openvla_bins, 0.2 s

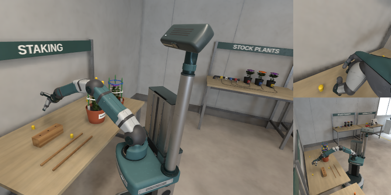R -761 83 1179, -60 79 8, -37 -37 85, 19, tips 17 23 106, 17 71 107, 6 43 74. Base. Camera 1461, 9 -92 -38

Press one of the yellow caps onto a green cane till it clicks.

110 160 130 130 122 126 49 128 128 128 128 128 128 128 128 128 128 128 128
